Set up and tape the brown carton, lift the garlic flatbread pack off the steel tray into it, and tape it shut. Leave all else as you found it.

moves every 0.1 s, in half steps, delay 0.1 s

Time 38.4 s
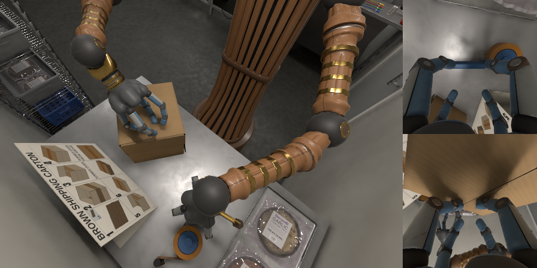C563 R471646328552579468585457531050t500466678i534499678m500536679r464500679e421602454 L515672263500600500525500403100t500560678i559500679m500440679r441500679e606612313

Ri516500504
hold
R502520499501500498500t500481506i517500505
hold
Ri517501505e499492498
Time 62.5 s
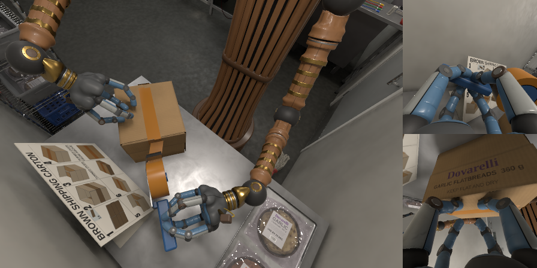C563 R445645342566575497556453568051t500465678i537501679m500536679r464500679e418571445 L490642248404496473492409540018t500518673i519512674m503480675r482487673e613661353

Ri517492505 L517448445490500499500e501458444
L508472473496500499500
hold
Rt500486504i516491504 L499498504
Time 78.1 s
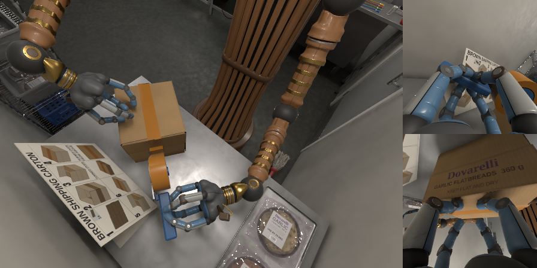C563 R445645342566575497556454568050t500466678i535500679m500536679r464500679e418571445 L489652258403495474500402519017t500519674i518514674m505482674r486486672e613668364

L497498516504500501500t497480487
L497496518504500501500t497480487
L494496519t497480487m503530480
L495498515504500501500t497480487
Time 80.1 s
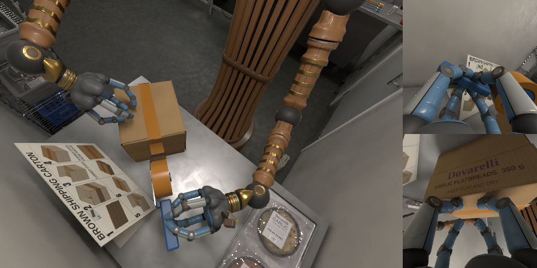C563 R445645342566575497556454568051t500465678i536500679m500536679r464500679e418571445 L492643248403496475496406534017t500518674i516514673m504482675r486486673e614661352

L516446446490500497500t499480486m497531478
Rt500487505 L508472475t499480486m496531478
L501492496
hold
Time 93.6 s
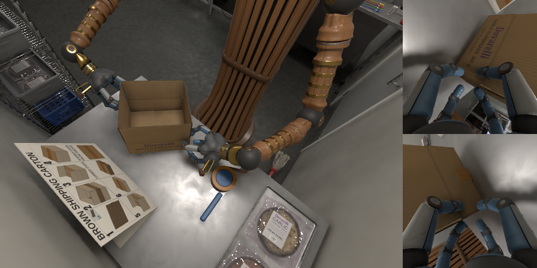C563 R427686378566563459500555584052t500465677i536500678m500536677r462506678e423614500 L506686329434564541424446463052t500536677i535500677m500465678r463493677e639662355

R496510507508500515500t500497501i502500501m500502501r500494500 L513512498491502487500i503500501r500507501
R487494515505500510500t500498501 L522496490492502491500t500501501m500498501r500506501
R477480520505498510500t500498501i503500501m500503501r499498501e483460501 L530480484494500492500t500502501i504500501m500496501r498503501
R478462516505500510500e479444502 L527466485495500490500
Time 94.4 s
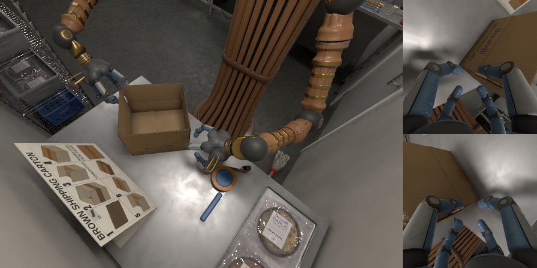C563 R420675383554577466492545589059t500460679i540500679m500540679r460500679e417596503 L514674324445576534417454469061t500540679i540500679m500460679r460500679e630663355

R492448506506500508500 L511452497495500490500e418516523
R494448505506498508500 L513452498495500490500e422508516
R497454503504498507500 L511460497495500490500e437500508
R499476502 L506480500e464496501
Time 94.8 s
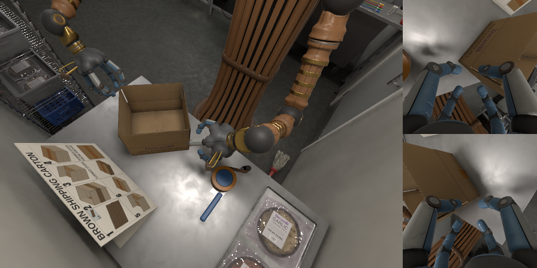C563 R418665384549582469488541590060t500460679i540500679m500540679r460500679e415586504 L516664323451581531414459471061t500540679i540500679m500460679r460500679e615665359

hold
R504498501
hold
R497496497496490505500t500496500i504500500m500504500r496500500 L513500491496508501500t500504500i505500500m500496500r495500500
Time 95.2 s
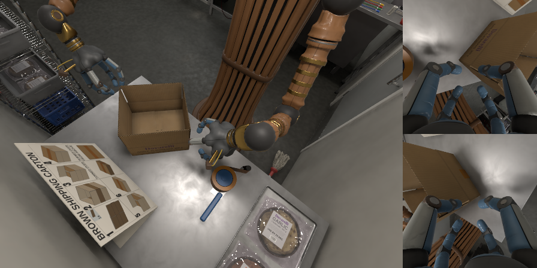C563 R418664385549582469488541591060t500460679i540500679m500540679r460500679e415585504 L516664323452582530413460471061t500540679i540500679m500460679r460500679e614665360

R482490490486464517500t500490500i510500500m500510500r490500500 L535500469482526503500t500510500i510500500m500490500r490500500
R472486483477442526500t500485500i515500500m500515500r485500500 L557502444471542506500t500515500i515500500m500485500r485500500e528480463
R469484480477436528500t500483500i518500500m500518500r482500500 L572506428463554505500t500517500i518500500m500482500r482500500e549470448
R470484480477434528500t500482500i519500500m500519500r482500500 L583508421461562503500t500517500i519500500m500481500r481500500e560462441
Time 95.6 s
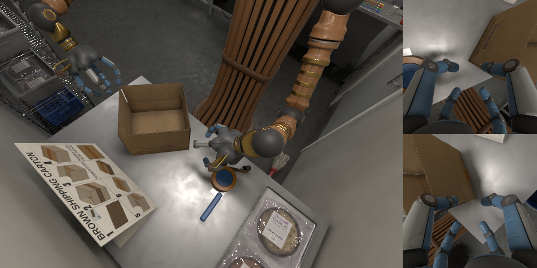C563 R411662382545586475449548572088t500446679i553500679m500553679r447500679e414585497 L527665312457586527411454506089t500555679i554500679m500446679r446500679e620662353

R470482482477432528500t500482500i519500500m500519500r481500500 L586508418462564501500t500518500i519500500m500481500r481500500e560458441
R467484484479434527500t500482500i519500500m500519500r481500500 L583506419464566501500t500518500i519500500m500481500r481500500e566452443
R470484482480434523500t500483500i519500500m500519500r481500500 L580504422466566500500t500518500i519500500m500481500r481500500e585434434
R475484480481432521500t500487500i514500500m500514500r486500500 L580506422469564499500t500517500i519500500m500481500r481500500e588426437
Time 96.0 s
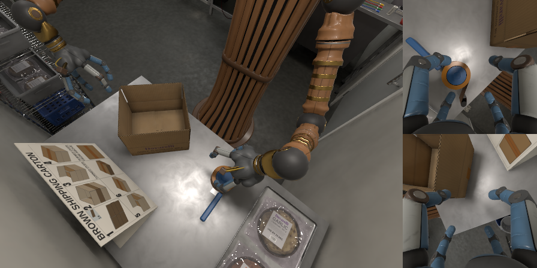C563 R404659378539590482414543527133t500423679i576500679m500576679r424500680e413583488 L545667293469593520430463561134t500577679i577500679m500424679r424500679e637651340

R480486475480432519500r491500499 L583506421470566497500t500517500i518500500m500482500r482500500e568436450
R489488474478432516500r496500499 L583504419471570498500t500517500i518500500m500482500r482500500e552444461
R494490473478430516500 L583504419474570496500t500515500i518500500m500482500r482500500e545444464
R497488470478430516500 L583504421475570494500t500515500i516500500m500484500r484500500e542442467
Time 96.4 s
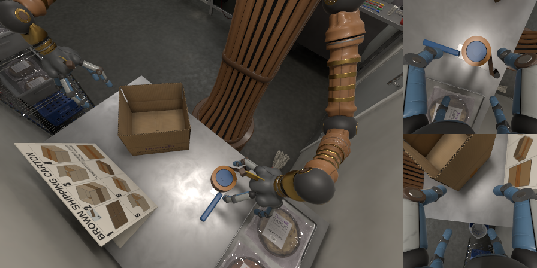C563 R400657372536592487410531470148t500416679i584500679m500584679r415500679e413583479 L564669275480597513472481594179t500599679i600500679m500400680r400500680e651637331

R501490469479430514500 L583504421477572493500m500490499r490500499e537442467
R499490470479430514500 L583504421480572490500t500507500e532440470
R499488470479430513500 L580504422481570488500e528440471
R501488471479428513500 L577504425483568488500t500501500e525442474
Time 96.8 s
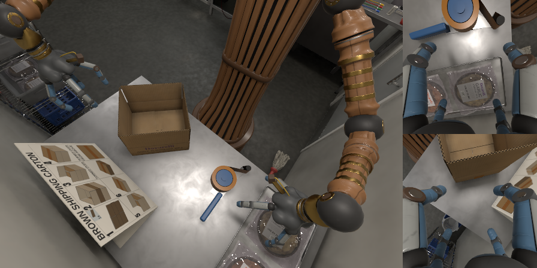C563 R399655365533594490438513423149t500416679i584500679m500584679r415500679e413582470 L583671256492600506527496596196t500610679i610500679m500391679r391500679e660624325

R505490470480428511500 L567504437486560490500
R507486469482428511500e508490448 L553502451490546491500
R512486466484428512500e509484444 L530502471494526494500
R516484467486428512500 L512500489497512497500
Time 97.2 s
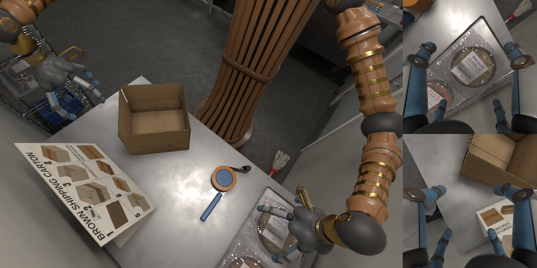C563 R400652357529595494490497401149t500416679i584500679m500584679r415500679e415580461 L594672244500600501559500581196t500610679i610500679m500391679r390500679e664617322

R518484468486428510500 L502498499
R518484468487428509500e514490448
R520484469487426509500e514488448
R520484469488426507500e515486444 L501498502
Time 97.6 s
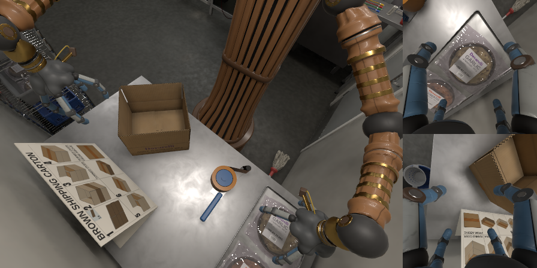C563 R404649350524597499546488412149t500416679i584500679m500584679r415500679e417578451 L595672244500600500560500580196t500610679i610500679m500391679r390500679e664616322

R518484468490426505500
R515484471492436506500
R510492486495466503500
R502498501498492501500
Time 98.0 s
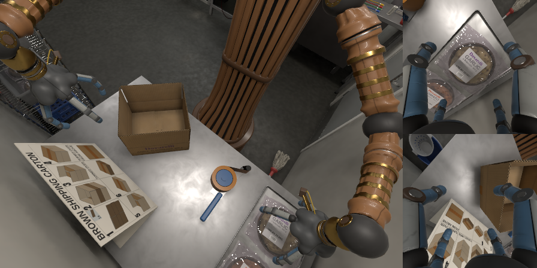C563 R407647344521598504580485442149t500416679i584500679m500584679r415500679e419576443 L595672244500600500560500580196t500610679i610500679m500391679r390500679e664616322

hold
R501498504
hold
hold
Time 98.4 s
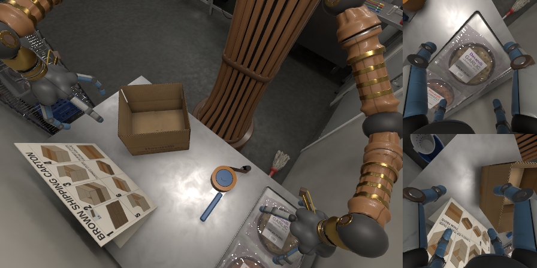C563 R407647344520598503580485442149t500416679i584500679m500584679r415500679e419576443 L595672244500600500560500580196t500610679i610500679m500391679r390500679e664616322

R499500502 L499498502
R497500503 L498498501
hold
hold
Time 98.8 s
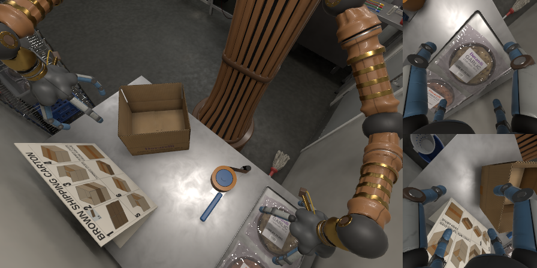C563 R407647344520598503580485441149t500416679i584500679m500584679r415500679e419576443 L595672244500600500560500580196t500610679i610500679m500391679r390500679e663616322

hold
Lt500507496i512500494m500498500r486500493
hold
Li512500494r487500494
Li508500496r494500497
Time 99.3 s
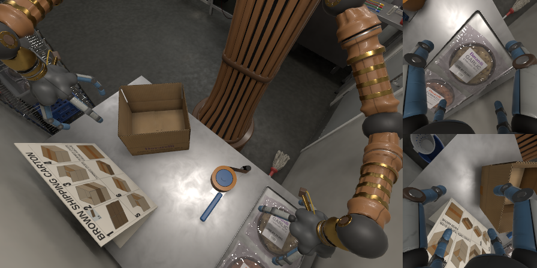C563 R407647344520598503580485441149t500416679i584500679m500584679r415500679e419576443 L595672244500600500560500580196t500616676i619500675m500389678r379500673e664616322

Li505500497
hold
hold
hold
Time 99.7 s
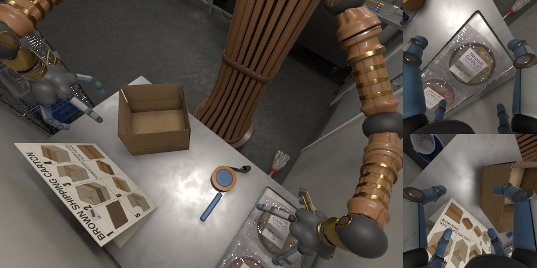C563 R407647344520598503580485441149t500416679i584500679m500584679r415500679e419576443 L595672244500600500560500580196t500617675i625500671m500388679r375500671e664616322

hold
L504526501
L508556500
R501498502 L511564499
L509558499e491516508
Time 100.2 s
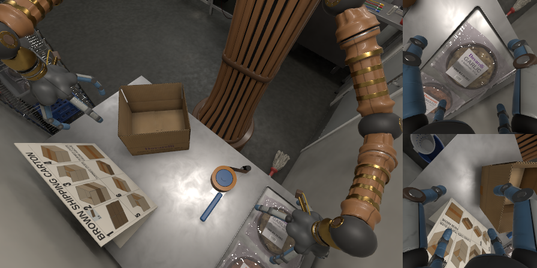C563 R407647344520598503580485441149t500416679i584500679m500584679r415500679e419576443 L596682243500600501560499580196t500617675i625500671m500388679r375500671e663621324

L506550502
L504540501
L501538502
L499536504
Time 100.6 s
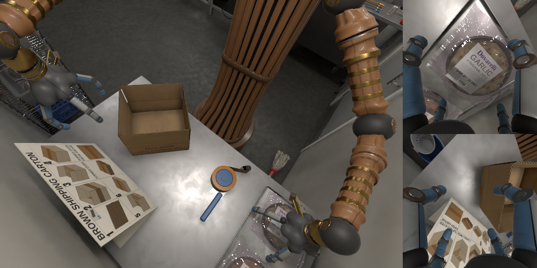C563 R407647344520598503580485441149t500416679i584500679m500584679r415500679e419576443 L597693243500600501560499580196t500619675i625500671m500388679r375500671e662624325

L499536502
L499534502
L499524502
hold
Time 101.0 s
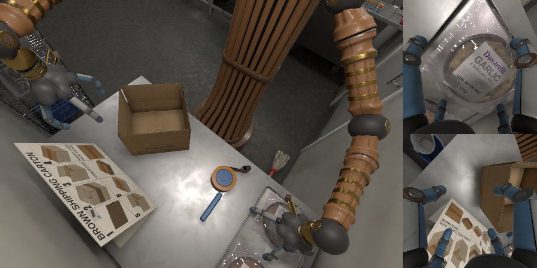C563 R407647344520598503580485441149t500416679i584500679m500584679r415500679e419576443 L597698243502600502560497580196t500621673i625500671m500388679r375500671e659625325

hold
hold
L501490502
L505472504e519496506
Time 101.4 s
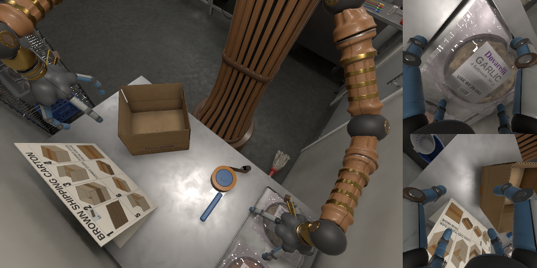C563 R407647344520598503580485441149t500416679i584500679m500584679r415500679e419576443 L597697243503600502560496580196t500622673i625500671m500388679r375501671e659625325

L512470510e527496508
L520474517
L527478521
L529484521
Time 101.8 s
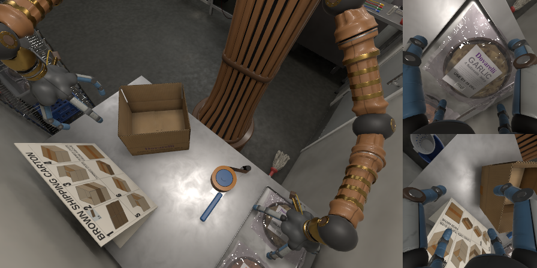C563 R407647344520598503580485441149t500416679i584500679m500584679r415500679e419576443 L601692246501600500560499580196t500618675i625500671m500388679r375500671e666625328

L518490516
L506496508
hold
hold
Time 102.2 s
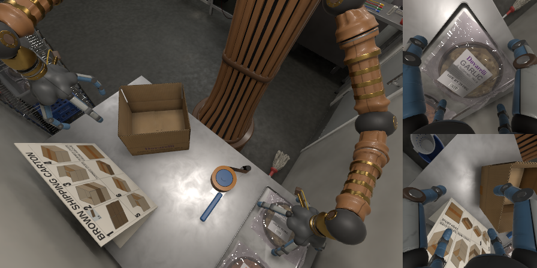C563 R407647344520598503580485441149t500416679i584500679m500584679r415500679e419576443 L603691247500600500560500580196t500618675i625500671m500388679r375500671e668626330

L501514502
L501530502
L498532501
L492522498
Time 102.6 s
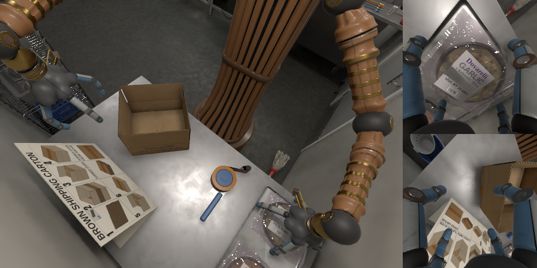C563 R407647344520598503580485441149t500416679i584500679m500584679r415500679e419576443 L603696247500600500560500580196t500617675i625500671m500388679r375500671e667628330

L486512491
L481502486
L480496483
L479498485
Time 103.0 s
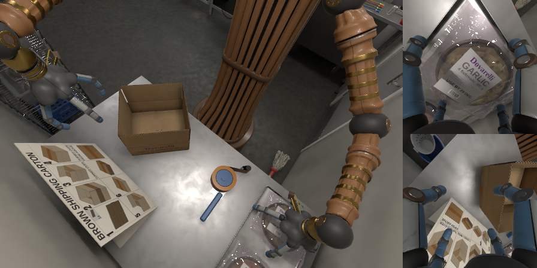C563 R407647344520598503580485441149t500416679i584500679m500584679r415500679e419576443 L599698244500600501560499580196t500619675i625500671m500388679r375500671e662627328

L484504491
L491508495
L496506499e492494493
hold
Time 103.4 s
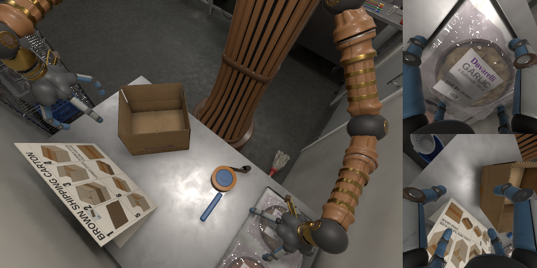C563 R407647344520598503580485441149t500416679i584500679m500584679r415500679e419576443 L597700242501600501560499580196t500620674i625500671m500388679r375500671e660626326

hold
hold
Lt500485505i479500508m500507500r521500508
Lt500479505i473500508m500513500r527500508
Lt500480504i475500506m500512500r526500507
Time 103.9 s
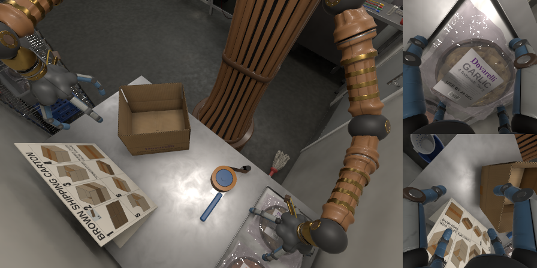C563 R407647344520598503580485441149t500416679i584500679m500584679r415500679e419576443 L597700242501600500560499580196t500614676i617500675m500393679r382500674e660626326

Lt500499502i480500504m500511500r507500503
Li498500502m500513500
Lt500497503i488500503m500509502r515500504
Lt500478506i468500505m500526504r538500506
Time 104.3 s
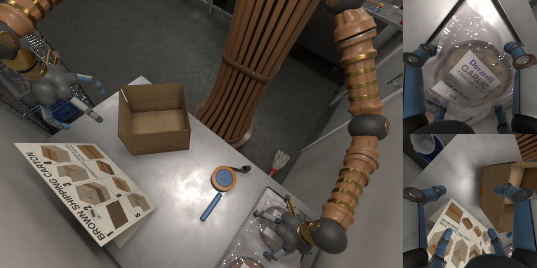C563 R407647344520598503580485441149t500416679i584500679m500584679r415500679e419576443 L597700242501600500560499580188t500613678i606500677m500405678r389500676e660626326

Lt500464507i446500503m500543502r557500504
L501494504t500461504i445500498m500550497r558500499
L501484504t500466501i454500494m500543494r549500495
L501470502t500468496i460501490m500536490r542500490
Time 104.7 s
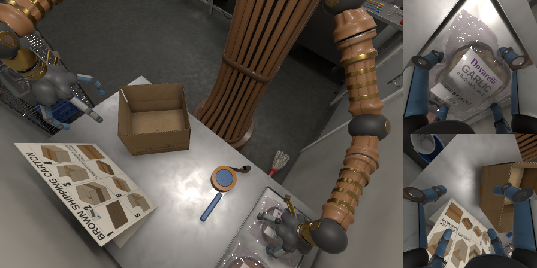C563 R407647344520598503580485441149t500416679i584500679m500584679r415500679e419576443 L597699242501600500560499580131t500586683i569499681m500436681r428499682e660626326

L503454505t500469493i467501490m500527491r535501489
L501442509t500477494i478502494m500516495r523502493
L498430508t500486496i489501497m500505499r512502497
L498428508t500488498i491501499m500505501r510502499e501470484
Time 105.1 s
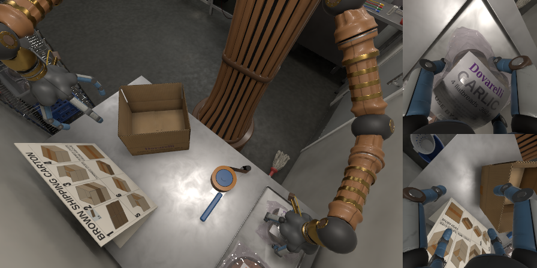C563 R407647344520598503580485441149t500416679i584500679m500584679r415500679e419576443 L597689243500600500560500580092t500566679i550499676m500454674r448499677e663623325

L498432508t500490499i494501500m500502502r507501500e501470484
L498448506t500491499i494502500m500503501r507501499e498478487
L499474504t500493500i495502500m500502501r506501499e494488492
L501492504t500493500i494502500m500503500r507502499e492494493
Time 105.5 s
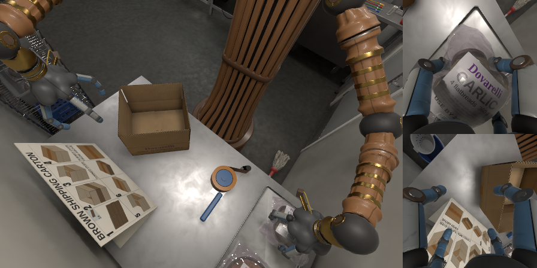C563 R407647344520598503580485441149t500416679i584500679m500584679r415500679e419576443 L596677244500600500560500580104t500569679i558498679m500446678r440498679e665619324

Lt500492500i493502499m500504500r508502499
Lt500491500r510502499
Lt500491499i490502499m500506500
Li489501499r512502499
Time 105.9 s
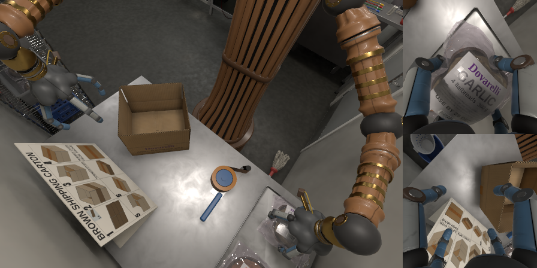C563 R407647344520598503580485441149t500416679i584500679m500584679r415500679e419576443 L597677244500600500560500580114t500573680i565499679m500439679r432498680e665619324

Li489501499
Lt500489499
Li489501499m500508499
Lt500489499
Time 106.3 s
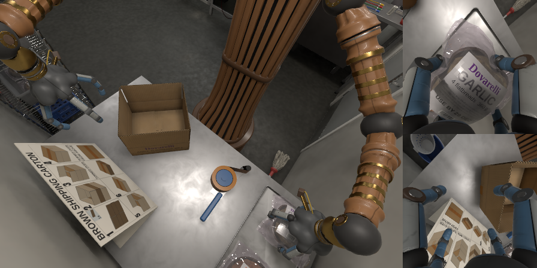C563 R407647344520598503580485441149t500416679i584500679m500584679r415500679e419576443 L597677244500600500560500580118t500575679i565499679m500437679r431498680e665619324

hold
Lr513502498
hold
Li489502499
hold
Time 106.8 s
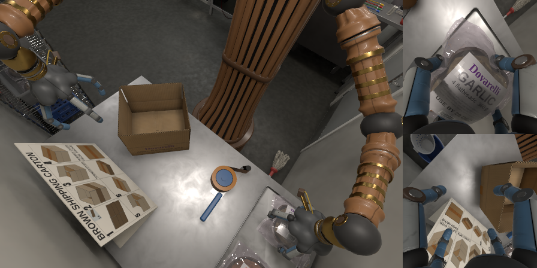C563 R407647344520598503580485441149t500416679i584500679m500584679r415500679e419576443 L597677244500600500560500580119t500575679i566499679m500437679r429498680e665619324

Lr515502499
hold
hold
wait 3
L485468514500498500500
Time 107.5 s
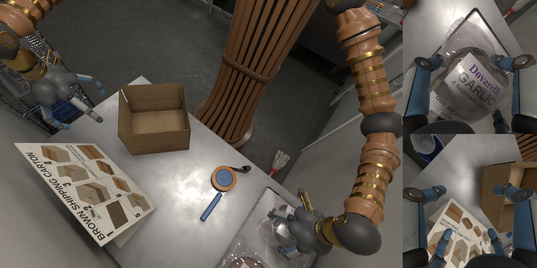C563 R407647344520598503580485441149t500416679i584500679m500584679r415500679e419576443 L597677244500600500560500580119t500575679i566499679m500437679r429498680e665619324

L468442528500494500500
L454434540498492499500e491470481
L445442548500490500500e495454475
L434450559502488501500e492442470
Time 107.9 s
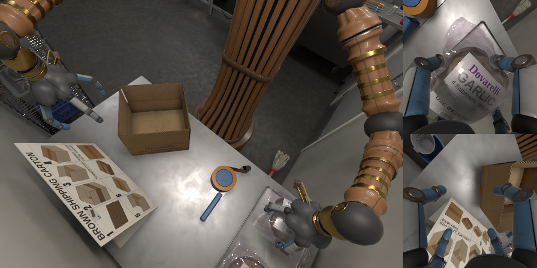C563 R407647344520598503580485441149t500416679i584500679m500584679r415500679e419576443 L587665252500600499555500583119t500575679i566499679m500437679r429498680e665613321

L423456568502488501500e487438469
L419460572502486501500e473456471
L418462571502486501500e465456470
L416462570502486501500e455458469
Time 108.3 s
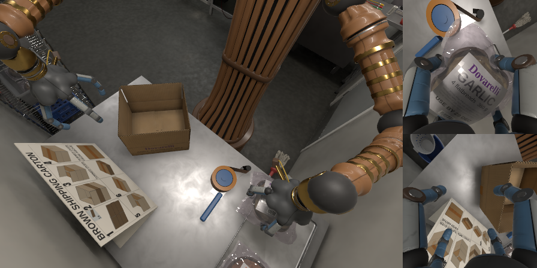C563 R407647344520598503580485441149t500416679i584500679m500584679r415500679e419576443 L570657267501600499546500589119t500575679i566499679m500437679r429498680e662602315

L416460568502486501500e451456470
L418462569501488502500e448456472
L420460570501488502500e442470476
L419460572502486501500e436468476
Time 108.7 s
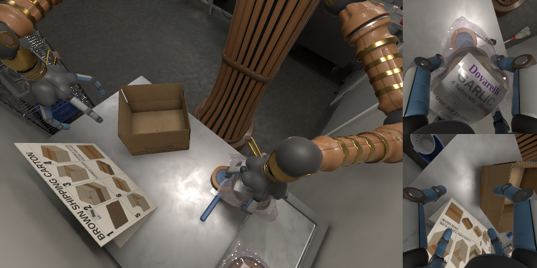C563 R407647344520598503580485441149t500416679i584500679m500584679r415500679e419576443 L551649282500600499536501593119t500575679i566499679m500437679r429498680e652594309

L419462572502486501500e432452475
L420462570502486501500e425460479
L420462570501486502500e423476485
L420466570501486502500e418488489
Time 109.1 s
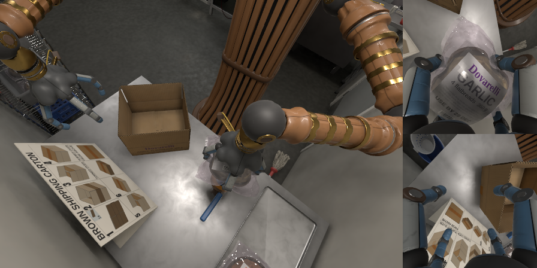C563 R407647344520598503580485441149t500416679i584500679m500584679r415500679e419576443 L533642297500600500525500597119t500575679i566499679m500437679r429498680e637585305

L423472568500488500500e414490493
L425482567500488500500e415496497
L428488566502486501500e416502501
L430494564502488501500e419502504
